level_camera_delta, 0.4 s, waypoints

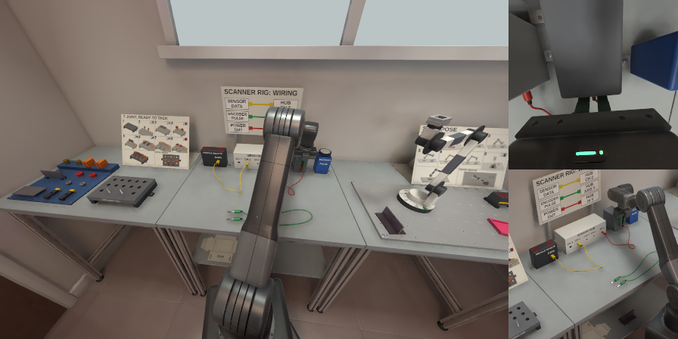R 257 534 760, 1 99 12, 99 0 -11, 12. Base. Head -6 36. Camera 589, 0 59 81, 100 0 0

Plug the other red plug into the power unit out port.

R500500502502499500494 B500500500
